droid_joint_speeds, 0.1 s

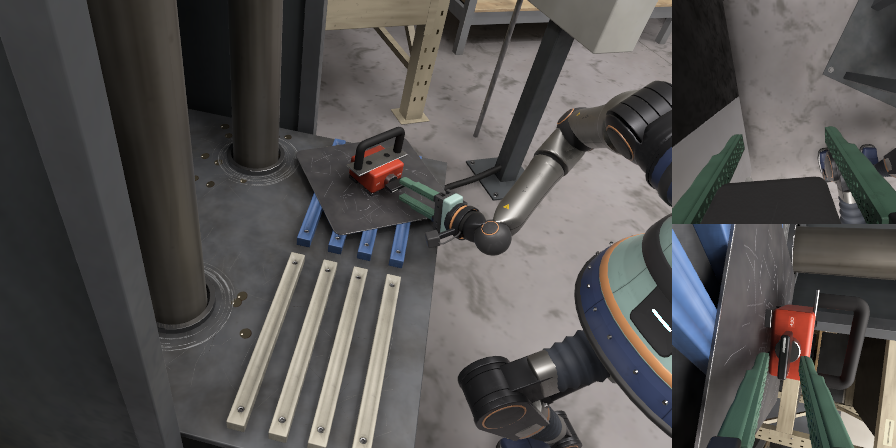R joints -38 48 -13 118 -48 -94 -154, 246 -527 583, 37 -90 -21, 8 -19 98, 30. L joints 94 54 -80 81 -89 103 -152, 494 346 788, 0 0 -100, 0 -100 0, 80. Torso joints 105. Camera 712 272 1334, -27 -67 -69, -96 28 10

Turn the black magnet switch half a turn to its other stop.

[0.01, 0.07, 0.08, -0.12, 0.10, 0.12, 0.06, 0.63, 0.00, 0.00, 0.00, 0.00, 0.00, 0.00, 0.00, 0.00, 0.000]
